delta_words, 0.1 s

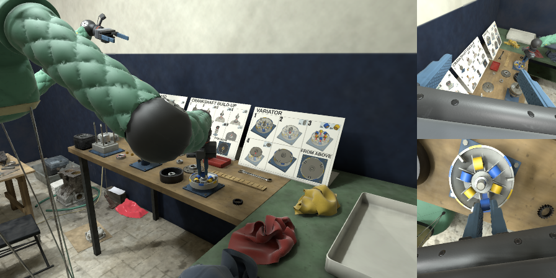R -26 446 993, 3 99 11, 100 -2 -8, 14. L -482 -66 1606, 90 30 -32, -37 13 -92, 110. Base. Camera 534, 0 30 95, 100 1 0

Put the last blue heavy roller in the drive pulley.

R left 3 down 16 tipaway 2 cw 3 tipleft 1 close 6 L right 0 B500500500
